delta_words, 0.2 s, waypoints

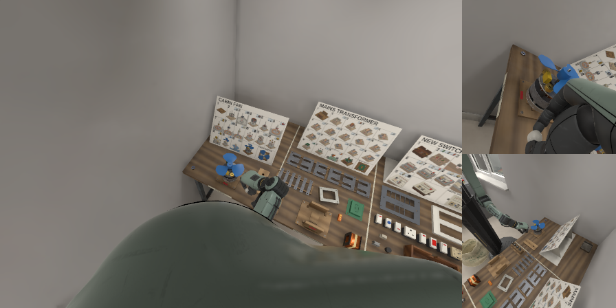R 85 914 372, 0 100 0, -60 0 80, 5, tips 21 40 148, 22 74 150, 8 54 76, -14 52 67. Base. Head -17 57. Camera 1001, 0 84 54, 100 0 0

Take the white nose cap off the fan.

R down 31 tipaway 0 close 5t502522492i503479492m500500500r500500500 B500500500
